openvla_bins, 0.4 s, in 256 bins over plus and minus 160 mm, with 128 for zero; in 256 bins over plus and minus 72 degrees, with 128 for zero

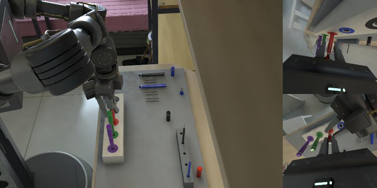R -98 30 978, 4 72 70, 15 -69 70, 11. L -102 59 1020, 41 88 -23, 89 -34 30, 26. Base. Camera 1742, -4 -72 -70

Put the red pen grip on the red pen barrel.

128 133 132 128 128 128 0 128 128 128 128 128 128 61 128 128 128
